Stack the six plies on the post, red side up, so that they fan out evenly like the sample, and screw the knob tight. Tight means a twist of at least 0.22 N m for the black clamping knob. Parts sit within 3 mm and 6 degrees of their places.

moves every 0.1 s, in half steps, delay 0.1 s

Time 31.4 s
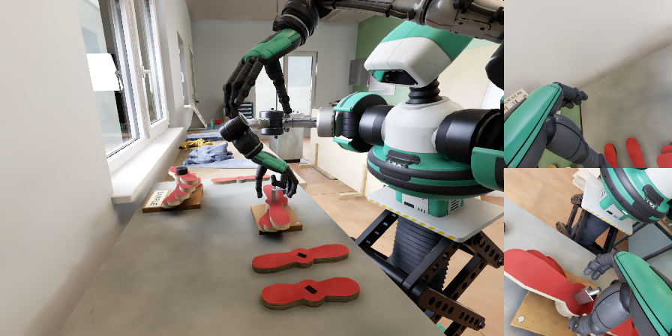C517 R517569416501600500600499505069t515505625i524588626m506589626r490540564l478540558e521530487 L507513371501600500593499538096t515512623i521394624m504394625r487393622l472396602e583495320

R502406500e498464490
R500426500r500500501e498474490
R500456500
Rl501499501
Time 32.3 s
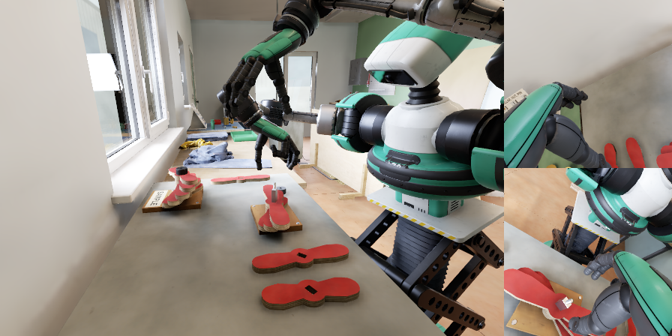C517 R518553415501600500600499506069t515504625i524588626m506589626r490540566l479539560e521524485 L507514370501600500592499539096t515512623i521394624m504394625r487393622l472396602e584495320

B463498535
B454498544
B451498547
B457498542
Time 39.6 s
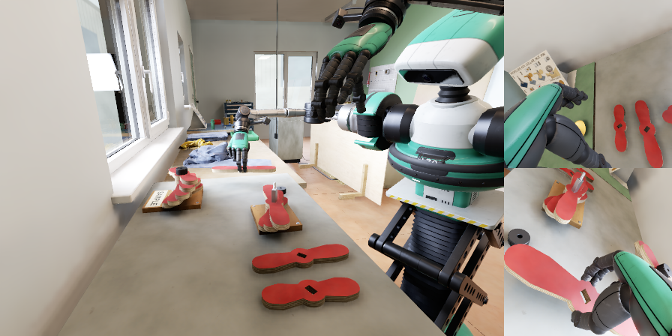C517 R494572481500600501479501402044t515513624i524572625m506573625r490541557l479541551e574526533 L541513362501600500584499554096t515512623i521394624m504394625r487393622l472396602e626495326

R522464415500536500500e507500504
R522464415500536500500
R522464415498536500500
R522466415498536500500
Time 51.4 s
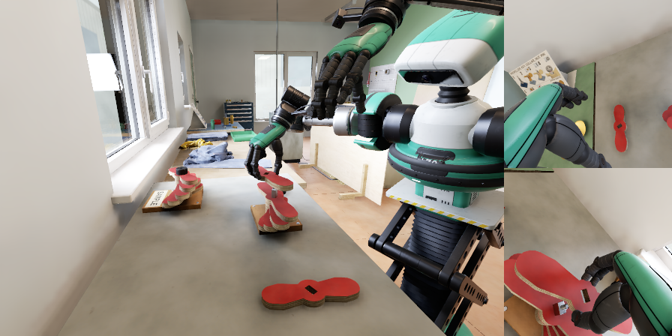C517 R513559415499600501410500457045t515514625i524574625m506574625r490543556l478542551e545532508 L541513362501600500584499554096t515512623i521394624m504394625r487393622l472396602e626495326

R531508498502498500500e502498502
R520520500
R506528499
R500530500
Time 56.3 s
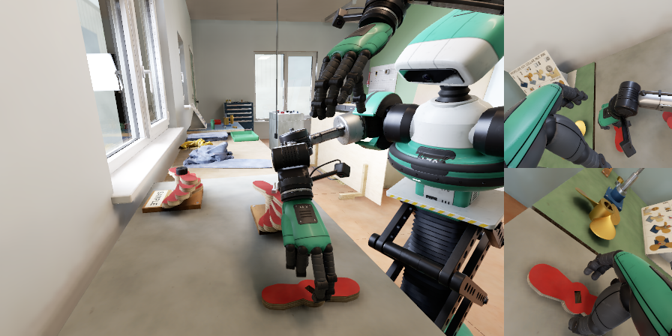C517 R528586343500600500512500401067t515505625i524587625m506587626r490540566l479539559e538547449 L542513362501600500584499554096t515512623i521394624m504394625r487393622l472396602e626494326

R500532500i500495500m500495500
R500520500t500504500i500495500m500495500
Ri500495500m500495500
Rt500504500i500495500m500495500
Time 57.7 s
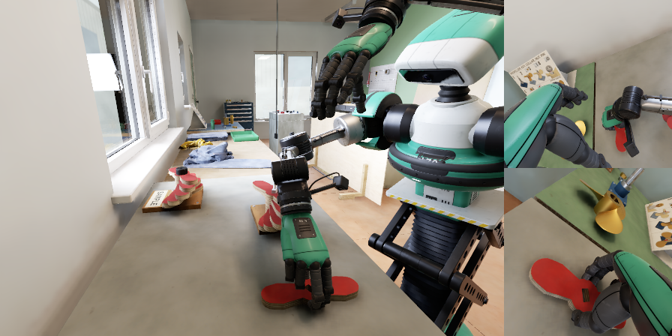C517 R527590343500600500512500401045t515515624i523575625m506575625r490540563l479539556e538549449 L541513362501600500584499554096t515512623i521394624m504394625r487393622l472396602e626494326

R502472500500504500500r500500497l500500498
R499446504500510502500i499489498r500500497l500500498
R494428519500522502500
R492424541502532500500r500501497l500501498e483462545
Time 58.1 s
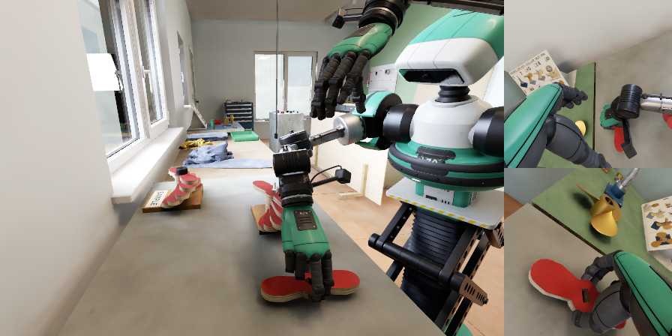C517 R527583344499600500507500400045t515514624i524574625m506575626r491540559l479540554e537545451 L541513362501600500584499554096t515512623i521394624m504394625r487393622l472396602e626494326

R484436568500536498500e482466568
R478452587500534498500
R476462595500534500500r499501499l500501499
R476466599502534500500
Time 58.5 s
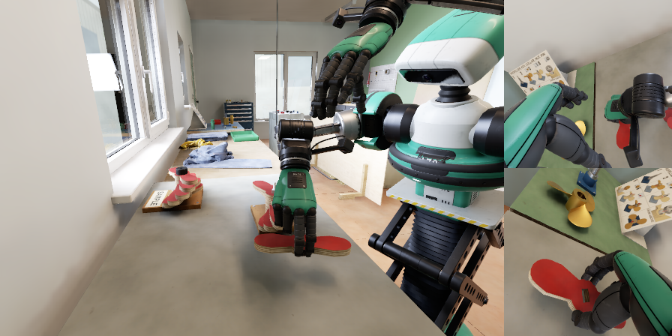C517 R523570359500600499480499402045t515514624i524574625m506575626r491541557l479541552e534540468 L541513362501600500584499554096t515512623i521394624m504394625r487393622l472396602e626494326

R476468599502534498500
R476468599502534498500t502522496r500502499
R476468599502532498500
R476466599502532500500e520476582
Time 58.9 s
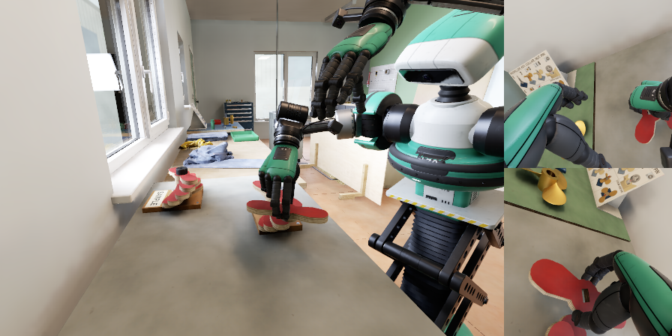C517 R518563383500600500453500412045t515515624i524574625m506575626r490543556l478542551e536537487 L541513362501600500584499554096t515512623i521394624m504394625r487393622l472396602e626495326

R476466599502534500500e525474579
R476468599502534498500
R476468599502534498500
R477476593502532498500
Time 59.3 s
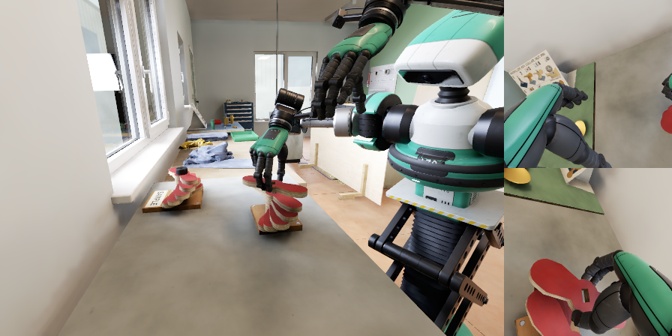C517 R513557402500600500435500424045t515515624i524574625m506575626r490543556l478542551e543533503 L541513362501600500584499554096t515512623i521394624m504394625r487393622l472396602e626495326

R482498566500528500500
R491520535500522500500
R498520512502512498500
hold
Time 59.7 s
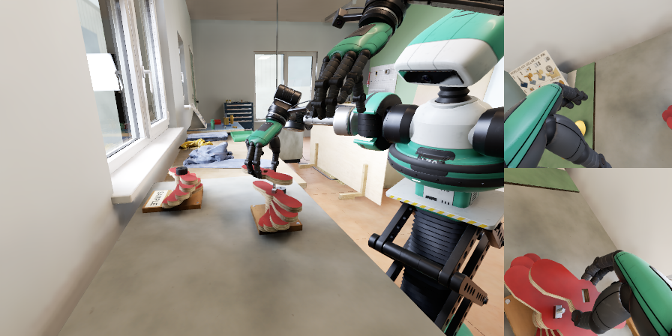C517 R510558414500600500421500438045t515515624i524574625m506575626r490543556l478542551e547532510 L541513363501600500584499554096t515512623i521394624m504394625r487393622l472396602e626495326

R500500500
hold
R504500501
R514502501
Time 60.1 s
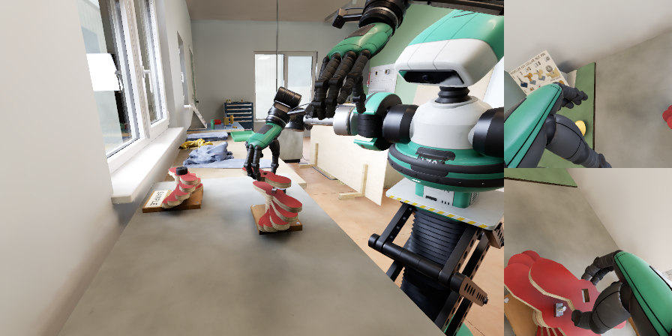C517 R510558414500600500421500438045t515515624i524574625m506575626r490543556l478542551e547532510 L541513362501600500584499554096t515512623i521394624m504394625r487393622l472396602e626495326

R526506503
R531508506498502500500
R531508506
R520514504
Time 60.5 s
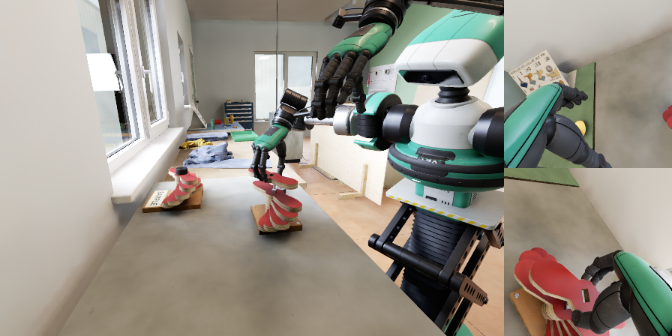C517 R517560415500600499421500439045t515515624i524574625m506574626r490543556l478542551e549532513 L542513363501600500584499554096t515512623i521394624m504394625r487393622l472396602e626495326

R506522501
R500524500
R500524500
R500520500
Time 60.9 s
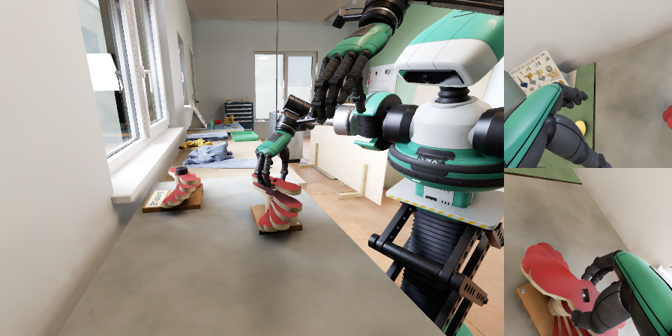C517 R517565415500600500421500439045t515515624i524574625m506575626r490543556l478542551e550533514 L541513362501600500584499554096t515512623i521394624m504394625r487393622l472396602e626495326

R502516500
R502514500
R500514500
hold
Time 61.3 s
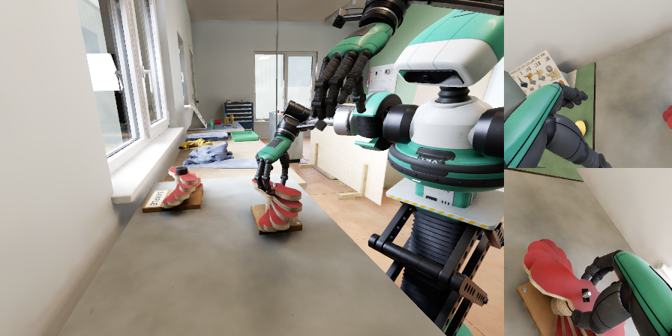C517 R517568415500600500421500439045t515515624i524574625m506575626r490543556l478542551e550534514 L541513362501600500584499554096t515512623i521394624m504394625r487393622l472396602e626495326

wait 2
Rt501511499i500495499m500494499
R502496500t500499500i500499500m500499500
Ri500501500m500501500
R500496500t500499500i500502500m500502500
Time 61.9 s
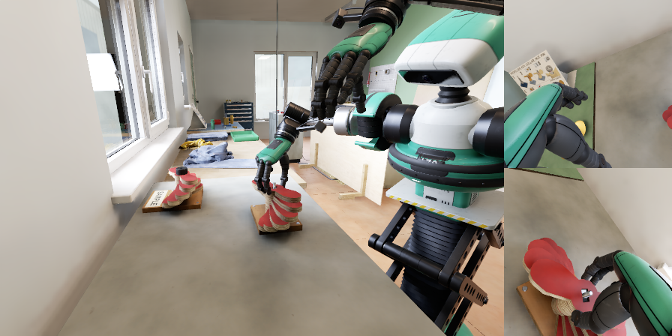C517 R517568415500600499421500439047t516513625i524575626m506575626r490543556l478542551e550534514 L541513362501600500584499554096t515512623i521394624m504394625r487393622l472396602e626495326

Rt500499500i500502500m500502500
Rt500498500i500503500m500503500
Rt500492500i500509500m500509500r500498504l500499501
Rt500491500i500512500m500511499r500499503l501497503
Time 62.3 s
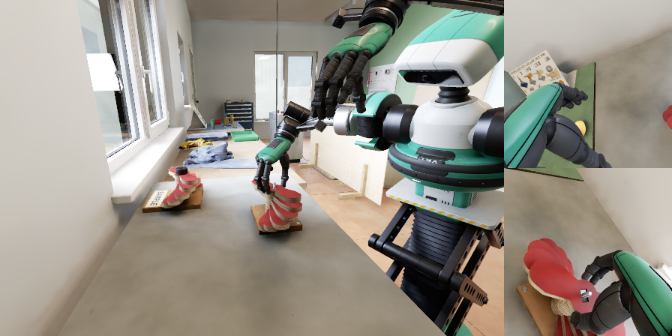C517 R517568415500600499421500439052t516511625i524578626m506579626r490543556l478542551e550534514 L542513362501600500584499554096t515512623i521394624m504394625r487393622l472396602e626495326

Rt500494500r500498507l501498505
R502496500t500502500i499501500m500501500l500499503
R502476500500494500500m500498500r500500504l500500502
R500452502500486500500r500500502l500500502
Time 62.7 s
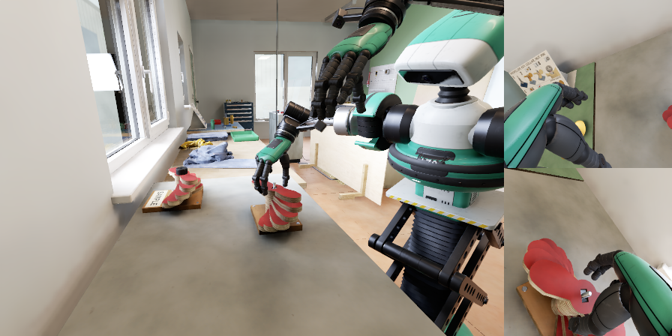C517 R517566415500600499422500438065t516507625i524586626m506586626r490541563l478539556e550533514 L541513362501600500584499554096t515512623i521394624m504394625r487393622l472396602e626495326

R502436511500468500500i500499500r500500502
R504434521500450500500
R508452538498440500500r500500502l500500502
R511478555498440500500
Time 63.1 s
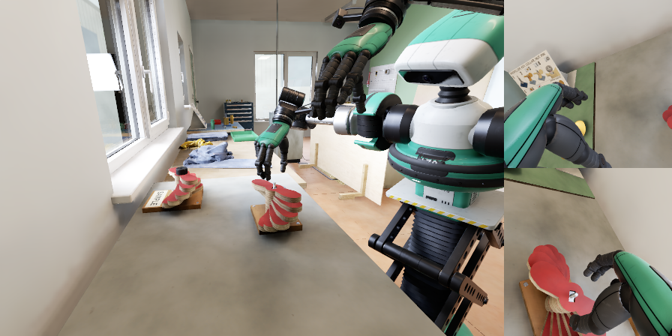C517 R518554420500600500446500416063t516508625i524585626m506586625r490541565l478539558e554530518 L541513362501600500584499554096t515512623i521394624m504394625r487393622l472396602e626495326

R514508572500440500500
R518534583500442498500r500499500
R518546590498444498500
R520550592498444498500
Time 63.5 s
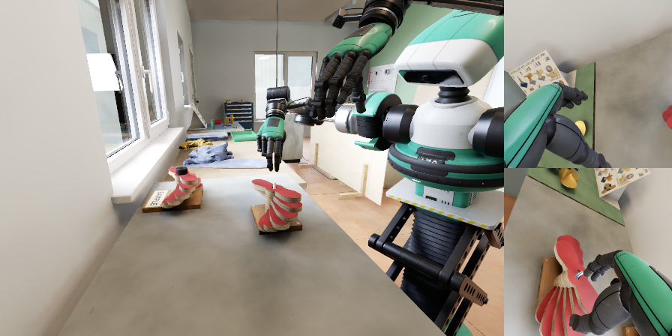C517 R521559437500600500487500401062t516508625i524585626m506586625r490540566l478539559e567527529 L541513362501600500584499554096t515512623i521394624m504394625r487393622l472396602e626495326

R520552592500444500500e551492529
R520552592500444500500e539502520
R520552592500444498500e530500514
R519556588502444498500
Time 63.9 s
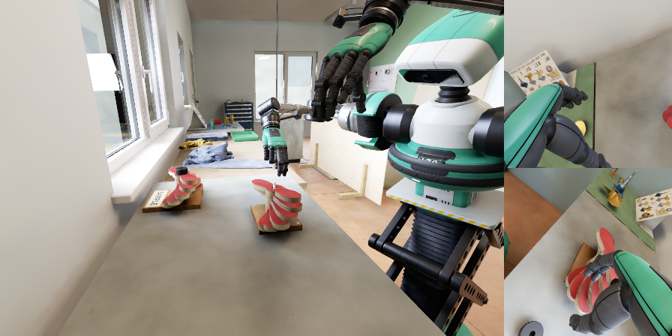C517 R525568454499600499523499403062t516508625i524585626m506586625r490540566l478539559e577525534 L542513362501600500584499554096t515512623i521394624m504394625r487393622l472396602e626494326

R516556562502452498500
R509552535502462498500
R503534515502478498500
R501512504
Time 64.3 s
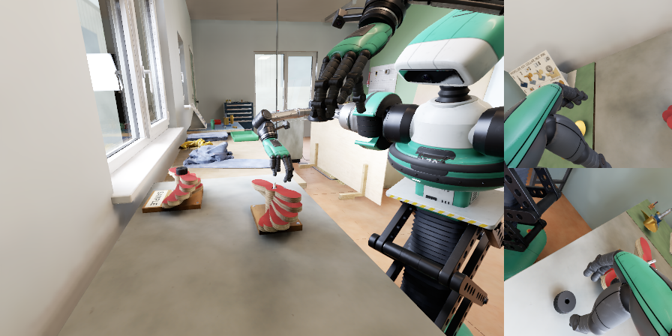C517 R527579465499600499553500415062t516508625i524585626m506586625r490540566l478539559e576526534 L541513362501600500584499554096t515512623i521394624m504394625r487393622l472396602e626495326

hold
hold
R503514505t499501500i500499500m500498500
R504530509t499504500i500496500m500495500
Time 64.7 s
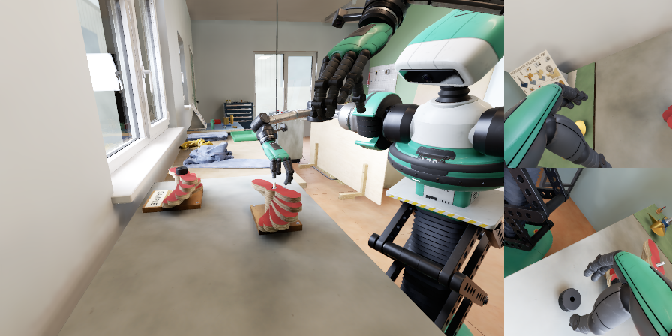C517 R527580465500600500554500416062t516508625i524585626m506586625r490540566l478539559e577526534 L542513362501600500584499554096t515512623i521394624m504394625r487393622l472396602e626495326

R502534509
R501530504t500504500i500496500m500495500
R502528502t500504500i500496500m500495500
R502524502t500504500i500495500m500495500
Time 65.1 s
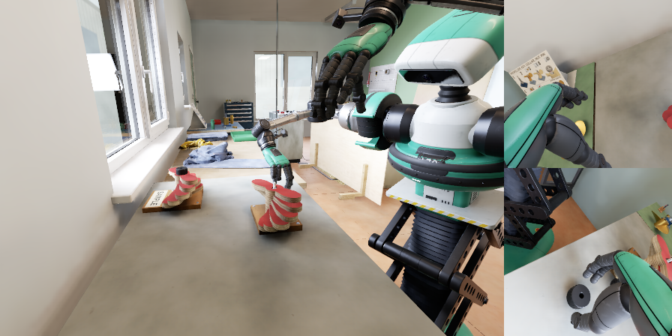C517 R528587467500600500554500416053t515512625i523581626m506580625r490540566l478539559e577525534 L541513362501600500584499554096t515512623i521394624m504394625r487393622l472396602e626495326

R502514500t500504500i500495500m500495500
R500504500t500504500i500495500m500495500
R500500500t500504500i500494500m500495500
Rt500504500i500494500m500495500
